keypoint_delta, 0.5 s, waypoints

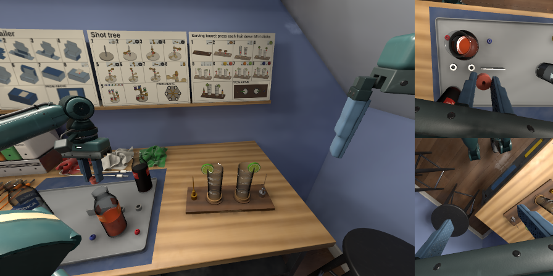R 225 105 143, 0 100 0, -90 0 44, 110. L -344 327 351, -1 98 -19, -100 -1 3, 24. Base. Head 26 29. Camera 511, 0 48 88, 100 0 0

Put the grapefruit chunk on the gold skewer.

R500500500 L670500539549499485518497525 B500500500
